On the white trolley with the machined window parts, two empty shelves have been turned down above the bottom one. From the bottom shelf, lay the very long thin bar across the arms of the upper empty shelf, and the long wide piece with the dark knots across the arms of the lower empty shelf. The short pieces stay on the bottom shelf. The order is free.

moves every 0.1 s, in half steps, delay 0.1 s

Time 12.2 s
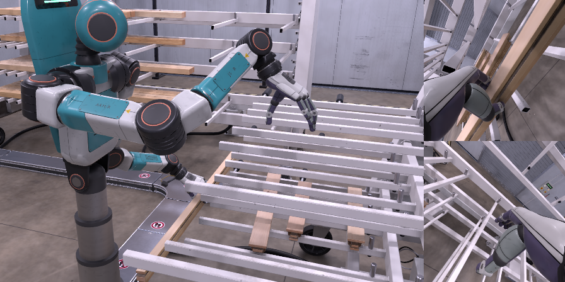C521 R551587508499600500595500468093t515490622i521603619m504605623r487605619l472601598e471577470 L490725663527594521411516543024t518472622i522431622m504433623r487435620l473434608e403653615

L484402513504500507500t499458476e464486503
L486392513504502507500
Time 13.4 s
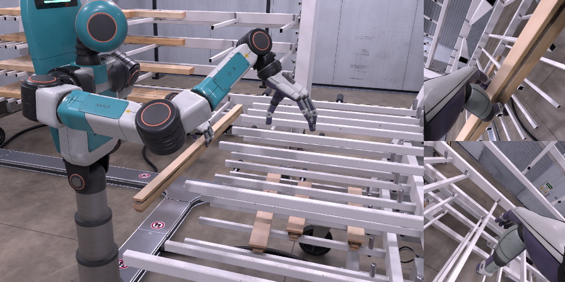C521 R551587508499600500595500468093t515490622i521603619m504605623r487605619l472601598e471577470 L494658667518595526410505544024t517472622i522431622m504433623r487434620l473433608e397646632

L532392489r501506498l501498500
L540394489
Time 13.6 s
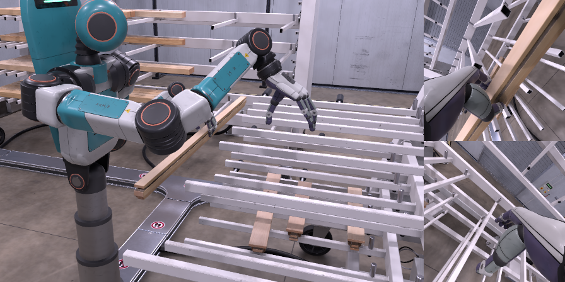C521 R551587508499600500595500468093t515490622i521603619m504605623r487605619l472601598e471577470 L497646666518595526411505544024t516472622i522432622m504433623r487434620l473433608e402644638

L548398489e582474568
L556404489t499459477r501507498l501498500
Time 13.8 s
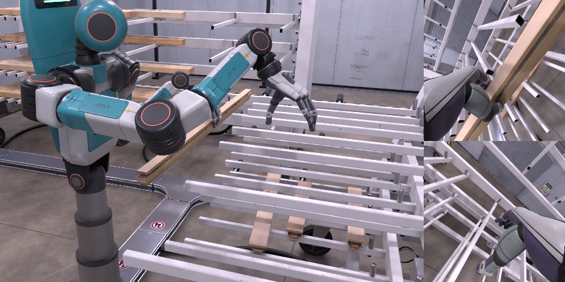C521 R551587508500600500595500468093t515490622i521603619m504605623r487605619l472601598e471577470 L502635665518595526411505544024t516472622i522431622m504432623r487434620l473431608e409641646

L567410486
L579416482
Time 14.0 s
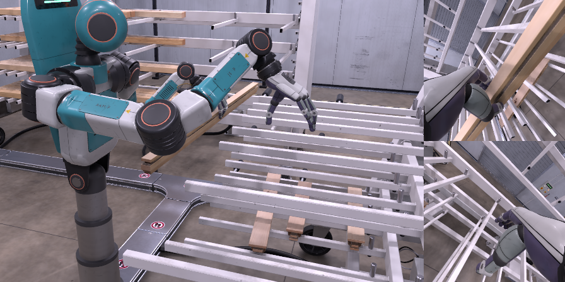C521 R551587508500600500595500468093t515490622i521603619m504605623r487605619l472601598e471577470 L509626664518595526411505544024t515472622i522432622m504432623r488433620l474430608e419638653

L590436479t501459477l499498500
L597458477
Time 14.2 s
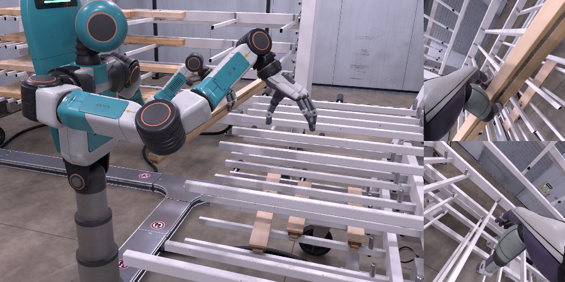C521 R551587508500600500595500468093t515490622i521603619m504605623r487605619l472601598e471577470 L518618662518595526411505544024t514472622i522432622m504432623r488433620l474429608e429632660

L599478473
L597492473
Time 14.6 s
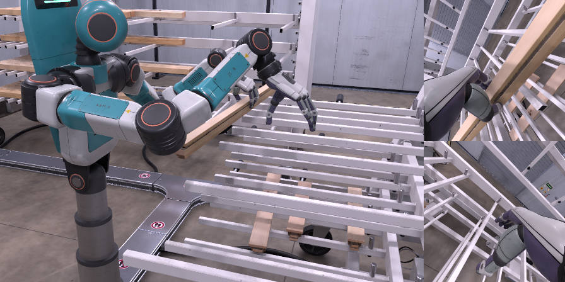C521 R552587508500600500595500468093t515490622i521603619m504605623r487605619l472601598e471577470 L539615656517595526410504544024t514471622i522432622m504432623r488432620l473428608e446622666

L541532483
L521538489
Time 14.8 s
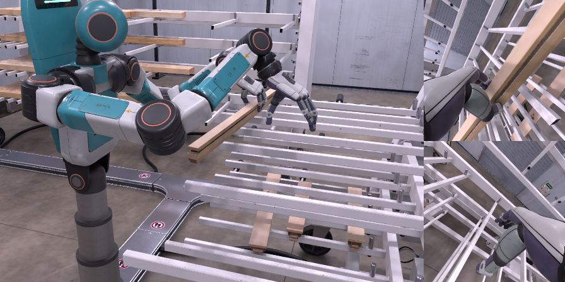C521 R552587508500600500595500468093t515490622i521603619m504605623r487605619l472601598e471577470 L546619654517595526410504544024t514471622i522432622m504432623r488432620l473428608e450620665

R496498499 L508536492
L503528497
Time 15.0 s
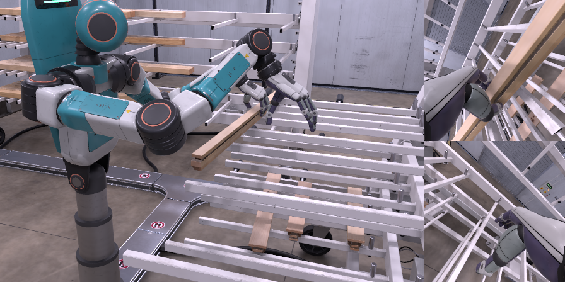C521 R552587508499600500595500468093t515490622i521603619m504605623r487605619l472601598e471577470 L548624654517595526410504544024t514471622i522432622m504432623r488432620l473428608e451621664

L500520498t503459477
L499516498
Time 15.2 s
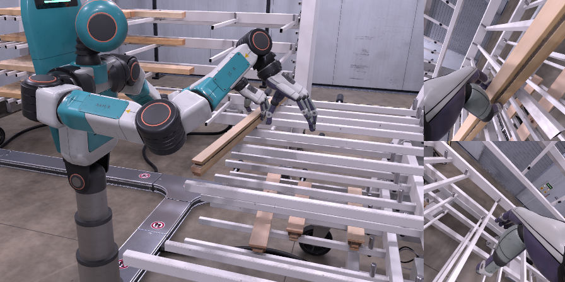C521 R551587508499600500595500468093t515490622i521603619m504605623r487605619l472601598e471577470 L548627654518595526410505544024t514471622i522432622m504432623r488432620l473428608e450623663

L497512497
L497514497t502468485i499515496m500512495r501507498
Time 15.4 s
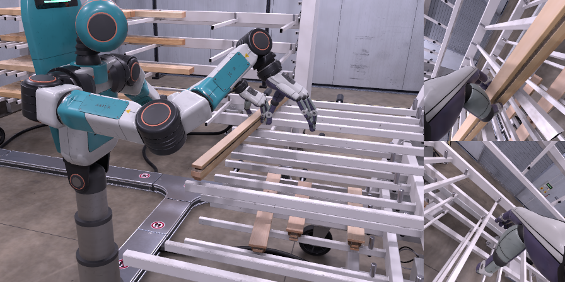C521 R551587508499600500595500468093t515490622i521603619m504605623r487605619l472601598e471577470 L548629653518595526411505544024t514471622i522432622m504432623r488432620l473428608e449624662

Lt500488497i499505499m500504499r500502500
L496502499t500501500i500499500m500499500r500499500
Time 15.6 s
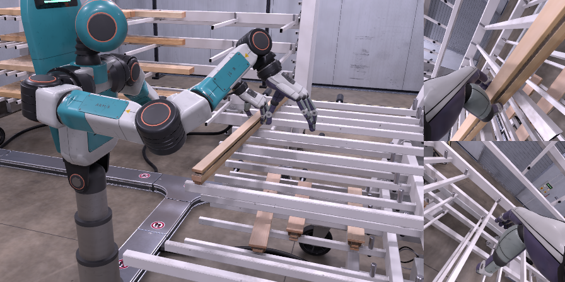C521 R551587508499600500595500468093t515490622i521603619m504605623r487605619l472601598e471577470 L548630653519595526411505544025t514472622i522432622m504432623r488433620l473428608e448625662

Ll500499500
Lt500500499i501499500m500499500r500499500l500498500
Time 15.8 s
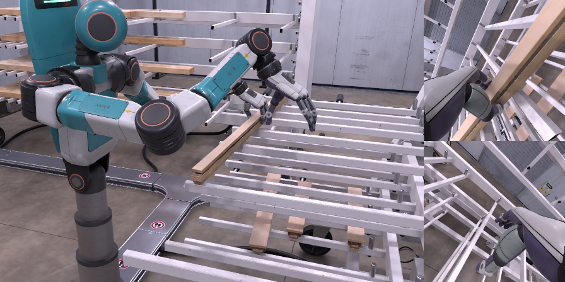C521 R551587508499600500595500468093t515490622i521603619m504605623r487605619l472601598e471577470 L548630653519595526411505544028t514474622i521430623m504431623r488431620l473428608e448625662

Lt500500499i500499500m500499500r500499500l500498500
Lt500502499i500497500m500497500r500497500l500496500
Lt501507499i500492500m500493499r500493499l500493499
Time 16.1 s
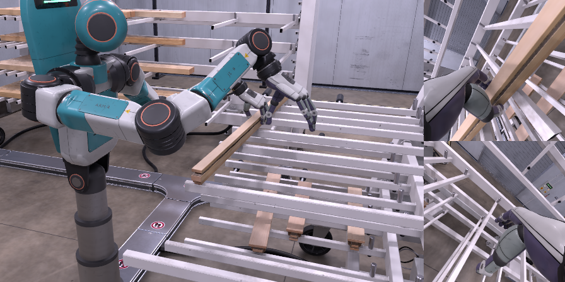C521 R551587508499600500595500468093t515490622i521603619m504605623r487605619l472601598e471577470 L548630653518595526411505544029t514474622i522429623m504430623r488430620l473426608e448625662

Lt501510500i500488500m500491499r500491499l500491498
Lt501511501i499487501m500490500r500491499l500489497
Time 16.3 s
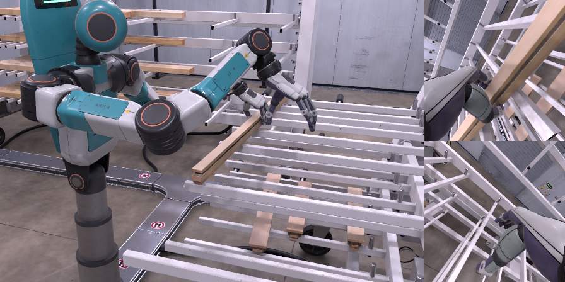C521 R551587508499600500595500468093t515490622i521603619m504605623r487605619l472601598e471577470 L548631653518595526411505544034t514476621i522426623m504427623r488428620l473423607e448625662

Lt501510501i499488500m500490500r500491500l500489497
Lt501508500i499490499m500492500r500492500l499490497
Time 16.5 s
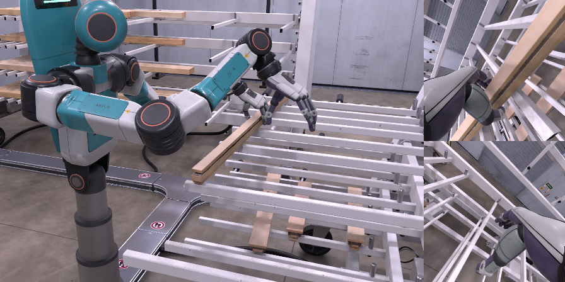C521 R551587508499600500595500468093t515490622i521603619m504605623r487605619l472601598e471577470 L548631653518595526411505544049t514483621i522418623m504421623r488422619l473417606e448625662

Li500495499l499494498
Lt500503500i500499500m500499500l500498499
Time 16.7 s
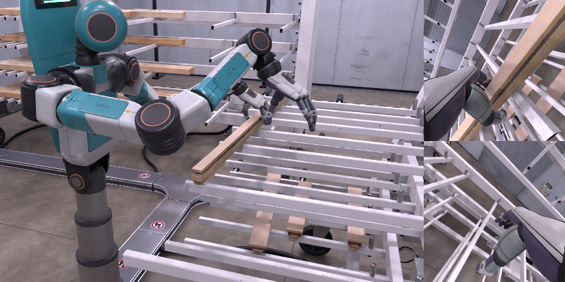C521 R551587508499600500595500468093t515490622i521603619m504605623r487605619l472601598e471577470 L548631653518595526411505544060t515488622i521411623m504415623r488416619l472410604e448625662

Ll500501500
Li500502500l500502501
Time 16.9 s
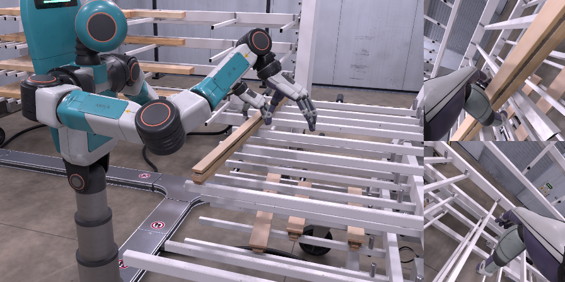C521 R551587508499600500595500468093t515490622i521603619m504605623r487605619l472601598e471577470 L548631653518595526411505544064t515491622i521409622m504413623r488414619l472408603e448625662

Li500503500l500502501
Li500503500l500503501
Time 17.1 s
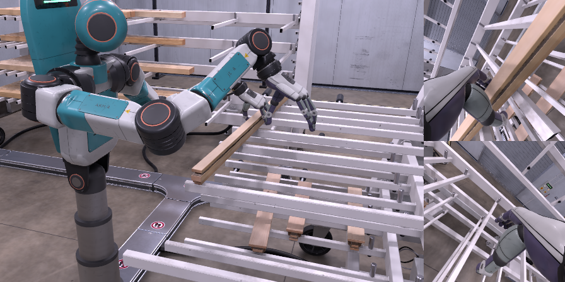C521 R551587508499600500595500468093t515490622i521603619m504605623r487605619l472601598e471577470 L548631653518595526411505544064t515491622i521410623m504414623r488414619l472409603e448625662

Li500503500
R496496499 L500496500l500502501
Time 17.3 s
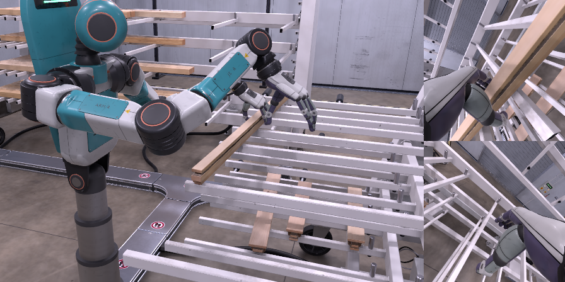C521 R551587508499600500595500468093t515490622i521603619m504605623r487605619l472601598e471577470 L548631653518595526411505544063t515491622i521412623m504414623r488414619l472410604e448625662

R482486491501500496500 L502482500l500502501
R463472483503500495500 L501462502
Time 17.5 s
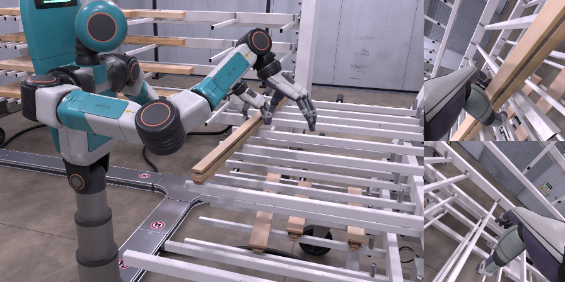C521 R551587508499600500595500468093t515490622i521603619m504605623r487605619l472601598e471577470 L548630653518595526411505544062t515491622i521414623m504414623r488414619l472412604e448625662

R443460473506500493500 L495444511l500501500
R427450470507500489500e464490437 L488436524498500500500
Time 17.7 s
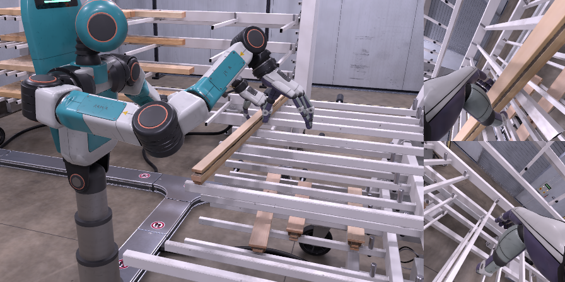C521 R548584506502600501595499468093t515490622i521603619m504605623r487605619l472601598e469577467 L548627654518595526411505544062t515491622i521414623m504414623r488414619l472413605e450623663

R419442470507500487500e449466421 L472452536496500501500
R413440470509500490500e440446419 L455474547496500501500t500501500i500498500m500499500r500498500l500498499
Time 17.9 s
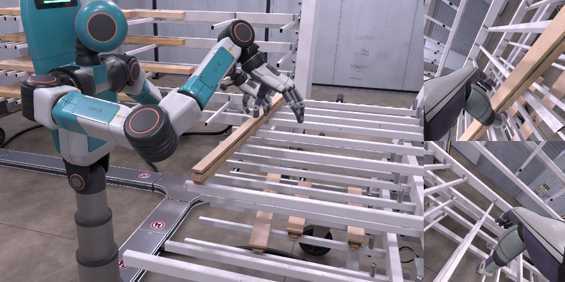C521 R540579503506600504595495468093t515490622i521603619m504605623r487605619l472602598e465577460 L547620656518595525411505544062t515491622i521414623m504414623r488414619l472413605e451621665

R411438468509502490500e431442421 L440490551496498501500t500503500i500497500m500497500r500497500l500497499
R410440465509502490500e431452431 L433496553495498503500t500501500i500499500m500499500r500499500l500499500
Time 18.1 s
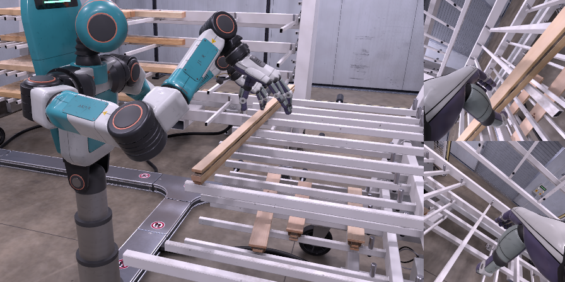C521 R531573500511599506594492467093t515490622i521603619m504605623r487605619l472602598e459571451 L543617661518595524411506544062t515491622i521414623m504414623r488413619l472413605e448621666

R411440468509500490500e427456438 L435500554495498503500t500504500i500497500m500496500r500496500l500497499
R413440468509500490500 L437504552495498503500t500501500i500499500m500499500r500499500l500499500
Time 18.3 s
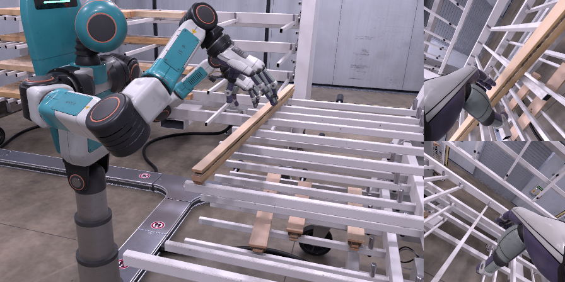C521 R522567496515598509593489466093t515490622i521603619m504605623r487605619l472602598e451566443 L535617667517596522410506543066t515493622i521412623m504412623r488412619l472411604e444623666

R412440466509502488500e429474454 L437506552495498503500t500504500i500496500m500496500r500495500l500496498
R412442464509502488500e415468452 L438506551495498503500t500501500i500499500m500499500r500499500l500499500
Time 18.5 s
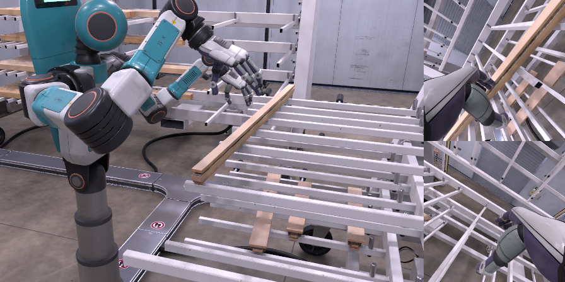C521 R513560493520597512593486466093t515490622i521603619m504605623r487605619l472602598e444562437 L529617672517597520410507543069t515494622i521410623m504410623r488410619l472410604e439624665

R412438464509502490500 L440506549495498503500t500504500i500496499m500496500r500496500l500497499
R412438466509502490500 L438506549495496503500t500501500i500499500m500499500r500499500l500499500
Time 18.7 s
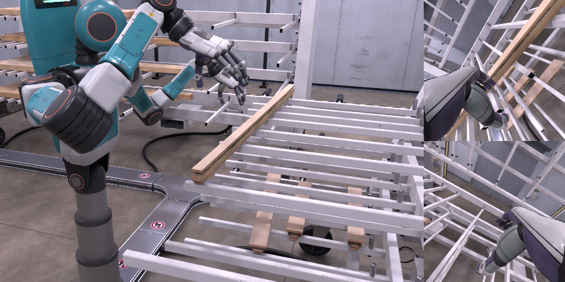C521 R503554489525596515592482464093t515490622i521603619m504605623r487605619l472602598e435559432 L522618678516597518410507542072t515496622i521409622m504409623r487408619l472408603e435626664

R413442468507502489500 L436506550495496503500t500504500i500497499m500496500r500496500l500497499
R413440468507502489500 L436504552495498503500t500502500i500499500m500498500r500499500l500499499e453494513
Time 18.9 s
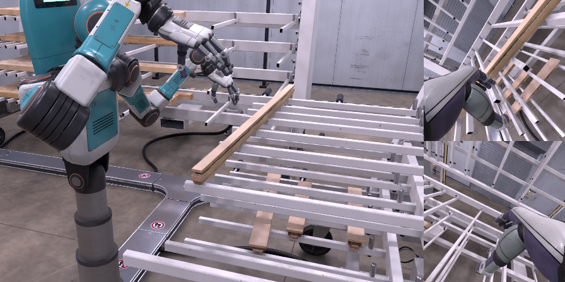C521 R494547485529594518591479463093t515490622i521603619m504605623r487605619l472602598e427557428 L515619683515598516409507541074t515497622i521407622m504408623r487407619l472408603e432627664

R413438468509502490500e426484482 L434506550495498505500t500505500i500496499m500495500r500496500l500496498
R413436470509502490500 L437506548t500501500i500499500m500499500r500499500l500499499e452488509
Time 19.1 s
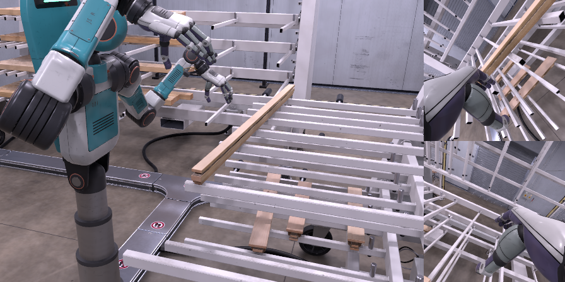C521 R485541482533592520589476462093t515490622i521603619m504605623r487605619l472602598e419556426 L508619689514598514409507540077t515499622i521406622m504406623r487405619l472406602e427627664

R422442472509504490500 L439506545495498503500t500504500i500496499m500496500r500496500l500497499e449484508
R434452475506504491500 L440504541495496503500t500502500i500498500m500499500r500498500l500499500e444478511
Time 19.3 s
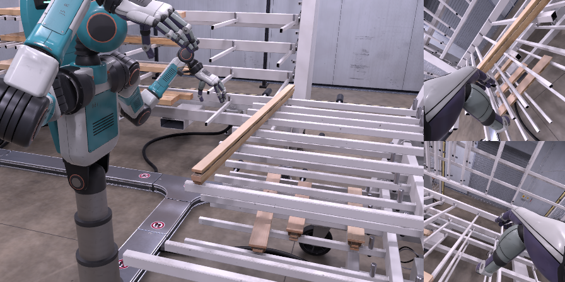C521 R476534479537590523588474460093t515490622i521603619m504605623r487605619l472602598e411554424 L501620694513598513408507539081t515501622i521405622m504404623r487404619l472405601e422626665

R448464479504502493500 L449504533497496503500t500505500i500495499m500495500r500495500l500497499
R461474484503500497500 L459500523497498503500t500507500i500494498m500493500r500495500l500495497e465484508
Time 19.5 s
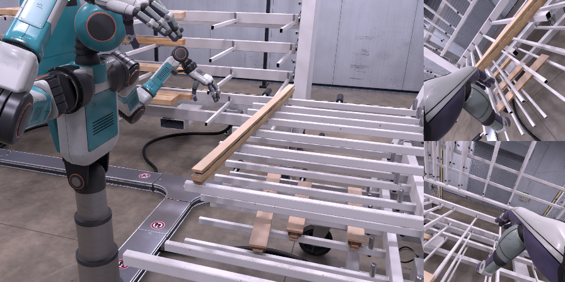C521 R468529476541588525586472458093t515490622i521603619m504605623r487605619l472602598e405553423 L494621698512599511408507538084t515502622i521403621m504403623r487402619l472403601e416624666

R480486491502500499500 L478500513t500507500i500494498m500493500r500493500
hold
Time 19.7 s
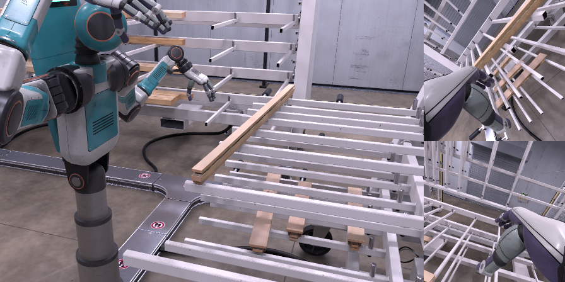C521 R464526474543587526586471457093t515490622i521603619m504605623r487605619l472602598e402553423 L489621701511599510407506537090t515505622i521400620m504400623r487399619l472402600e412623667

Lr500498500
hold
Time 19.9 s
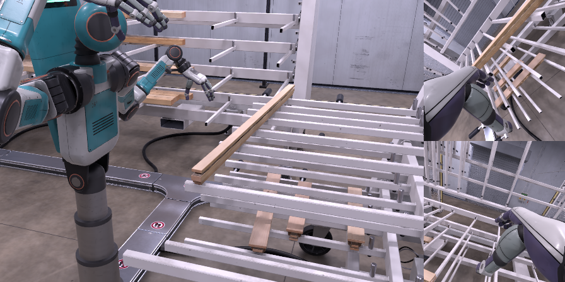C521 R463525474543586526585471457093t515490622i521603619m504605623r487605619l472602598e401553423 L489621702511599510407506537093t515510622i521397619m504396623r487395619l472399599e411622667

hold
R499504498e504508499 L500502498
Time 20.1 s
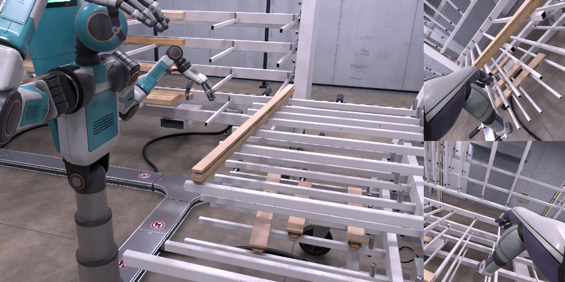C521 R463525474543587526586471457093t515490622i521603619m504605623r487605619l472602598e402553423 L489621702510599510407506537093t515510622i521397619m504395623r487395620l472399598e411622667

R501512496e504516499 L504508499e500508502
R501520496e504522499 L504516499e500514502
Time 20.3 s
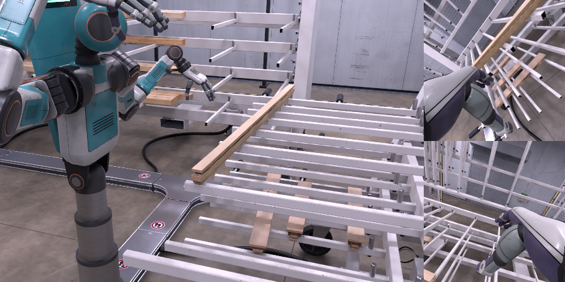C521 R463525474543587526585471457093t515490622i521603619m504605623r487605619l472602598e402554423 L489621701510599510407506537093t515510622i521397619m504395623r487395620l472399598e411622667

R499524498e506526500 L502522500e500522500
R500528500e508530500 L500528500e500530498
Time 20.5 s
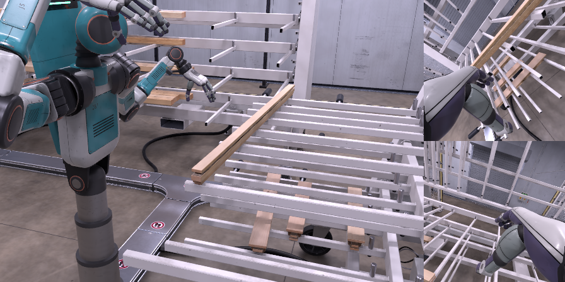C521 R463528473543587526586471457093t515490622i521603619m504605623r487605619l472602598e402556422 L489623701510599510407506537093t515510622i521397619m504395623r487395620l472399598e411624668

R500534500e510536500 L500534500e500536498
R500540500e509540498 L500540500e500540498
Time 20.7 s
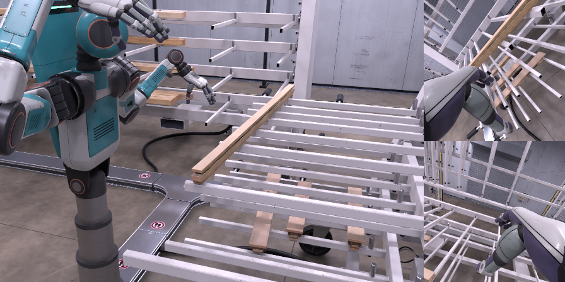C521 R463531473543587526585471457093t515490622i521603619m504605623r487605619l472602598e403560422 L489626701510599510407506537093t515510622i521397619m504395623r487395620l472399598e411627667

R500546500e505544497 L500546500e499544496
R500552500e501548496 L498552500e498546493
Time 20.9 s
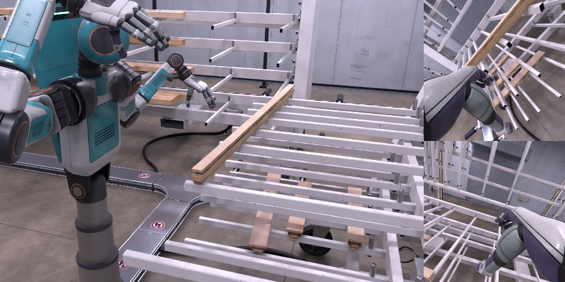C521 R463535473543587526586471457093t515490622i521603619m504605623r487605619l472602598e404564422 L490630701510599510407506537093t515510622i521397619m504395623r487395620l472399598e411631667

R500548500e503546497 L498548500e499544496
R500540500e509540498 L500540500e500540498
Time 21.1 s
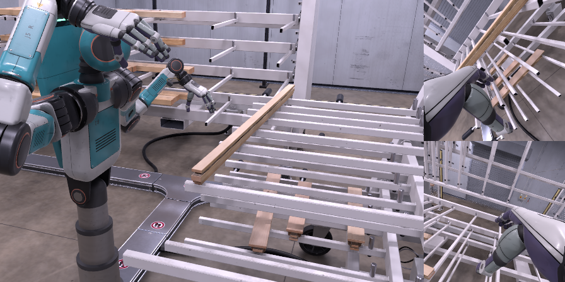C521 R463541473543587526586471457093t515490622i521603619m504605623r487605619l472602598e404570422 L489636701510599510407506537093t515510622i521397619m504395623r487395620l472399598e411636667

R500538500e511538499 L500538500e502538499
R500538500e507538498 L500538502e500538498
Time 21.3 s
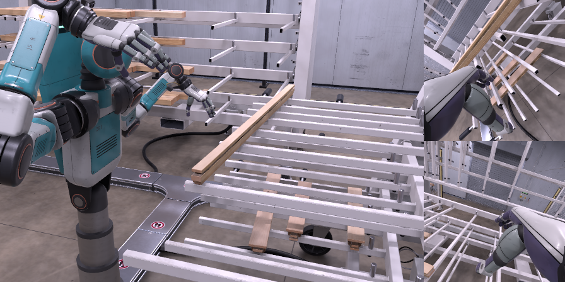C521 R463546473543587526585471457093t515490622i521603619m504605623r487605619l472602598e405574422 L489641701510599510407506537093t515510622i521397619m504395623r487395620l472399598e411641666

R500540500e507540498 L500540500e500538498
R500538500e509538498 L500538500e502538499
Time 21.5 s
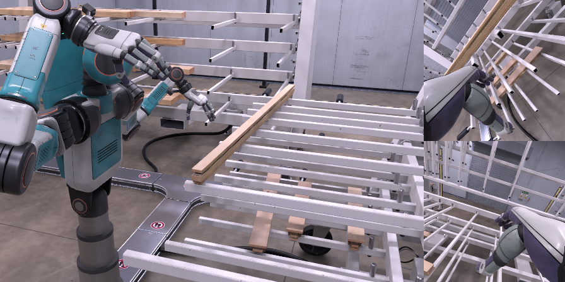C521 R464550473543587526586471457093t515490622i521603619m504605623r487605619l472602598e405579421 L489645701510599510407506537093t515510622i521397619m504395623r487395620l472399598e411645666

R500540500e509538498 L500540500e502538499
R500538498e509538498 L500538500e500538498
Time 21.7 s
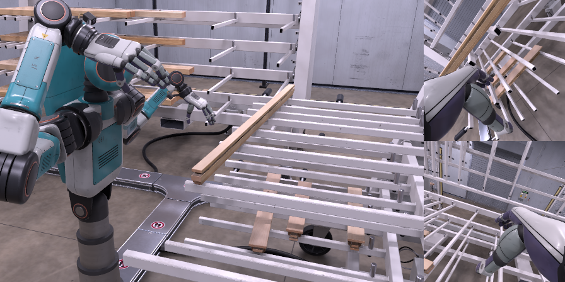C521 R464555473543587526585471457093t515490622i521603619m504605623r487605619l472602598e406583421 L489650701510599510407506537093t515510622i521397619m504395623r487395620l472399598e412649666

R500538498e509538498 L500538500e502538499
R500540500e509538498 L500540500502500500500e502540499
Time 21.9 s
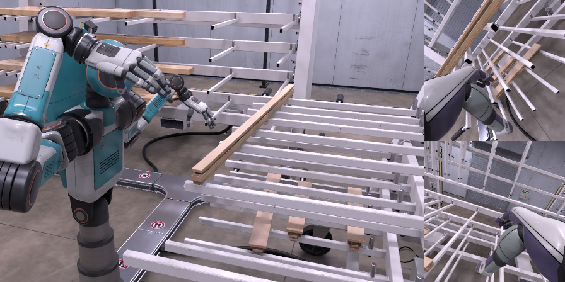C521 R464559473543587526585471457093t515490622i521603619m504605623r487605619l472602598e407588421 L490654701510599510407506537093t515510622i521397619m504395623r487395620l472399598e412653665

R500544500500500502500e509542498 L500544500e501542496
R500542500e511540499 L500542500e501540496
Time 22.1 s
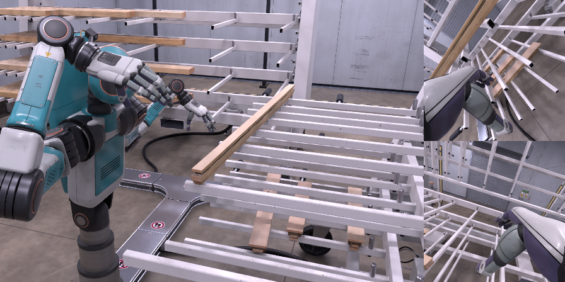C521 R464563473543587526585471457093t515490622i521603619m504605623r487605619l472602598e408592421 L490659701510599510407506537093t515510622i521397619m504395623r487395620l472399598e412658665

R500540500e511540499 L500538500e502538499
R500542500e509542496 L500540500e503540497
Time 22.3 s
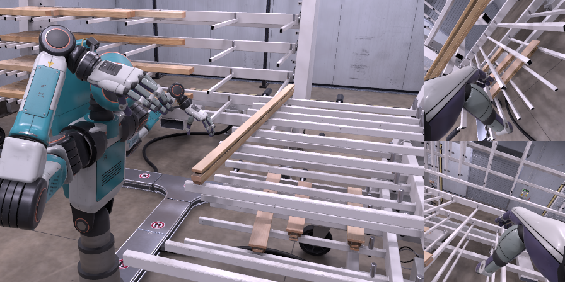C521 R464568473542587526586471457093t515490622i521603619m504605623r487605619l472602598e409596420 L490663701510599511407506537093t515510622i521397619m504395623r487395620l472399598e412662665

R500542500e509542496 L498542500e503538497
R500536500e511536499 L498536500e502536499
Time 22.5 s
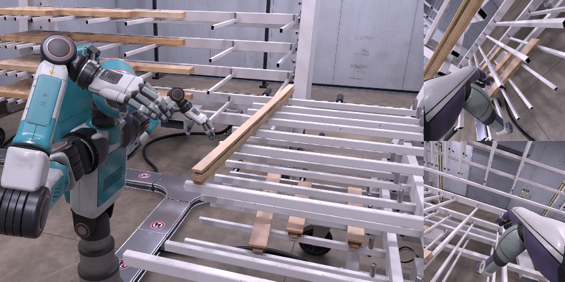C521 R464573473542587526586471457093t515490622i521603619m504605623r487605619l472602598e410601420 L490668701510599511407506537093t515510622i521397619m504395623r487395620l472399598e412667664

R500538500e511538497 L500538500e502538499
R500544500e511544497 L500544500e503540497
